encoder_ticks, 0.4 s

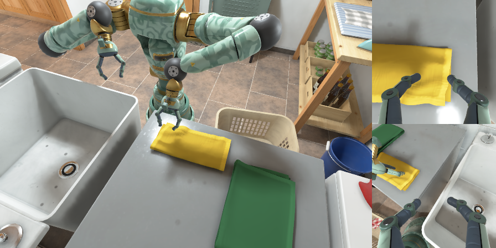R joints 87 31 -54 134 67 -97 147, 361 -5 1028, 55 39 -74, 57 -82 -1, 34, tips 0 -23 96, 0 22 97. L joints -42 124 43 133 67 -60 172, 399 183 916, 50 2 -87, 3 -100 0, 34, tips 0 23 96, 0 -22 96. Torso joints 297. Camera 744 366 1405, -59 -21 -78, -35 94 2
3034,2404,1432,3578,2806,939,3720,34,0,-23,96,0,22,97,1570,3461,2542,3557,2810,1365,4010,34,0,23,96,0,-22,96,297

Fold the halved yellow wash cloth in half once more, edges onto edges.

3039,2412,1436,3579,2817,941,3718,34,0,-23,96,0,23,97,1452,3442,2676,3552,2792,1287,4012,34,0,23,96,0,-22,96,298
